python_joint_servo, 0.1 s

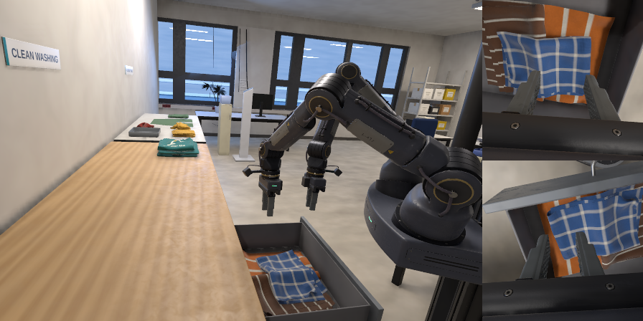R joints -3 46 7 123 -55 23 38, 363 -106 874, 0 11 -99, -40 91 10, 30. L joints -12 65 13 80 -43 57 -101, 510 24 882, -5 9 -99, 49 -87 -10, 50. Torso joints 593. Base. Camera 366 911 1318, 27 -92 -28, -95 -30 7
right.servo_j([-0.057, 0.799, 0.127, 2.143, -0.961, 0.401, 0.660])
right.gripper.move(0.030)
left.servo_j([-0.213, 1.132, 0.232, 1.388, -0.748, 0.993, -1.756])
left.gripper.move(0.050)
torso.move(0.593)
base.move(0.000, 0.000, 0.000)

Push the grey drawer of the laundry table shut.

right.servo_j([-0.143, 0.812, 0.035, 2.208, -1.061, 0.314, 0.734])
right.gripper.move(0.019)
left.servo_j([-0.150, 1.034, 0.221, 1.531, -0.766, 0.928, -1.768])
